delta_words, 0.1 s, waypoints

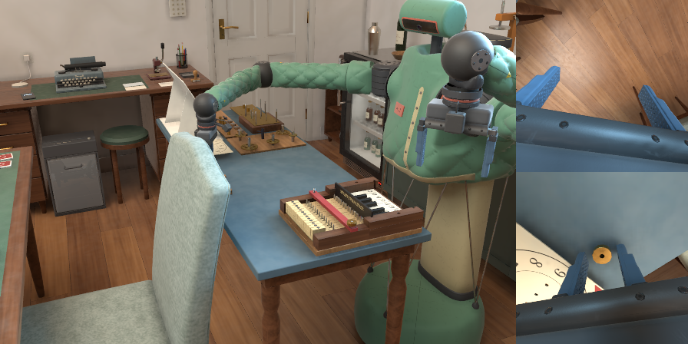R -198 718 1813, 0 100 0, -17 0 -99, 40. L 368 391 935, 0 100 0, 87 0 -49, 110. Camera 1557, -1 39 92, 100 2 0

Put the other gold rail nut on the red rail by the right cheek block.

R down 5 tipaway 0 L right 0 tipaway 0
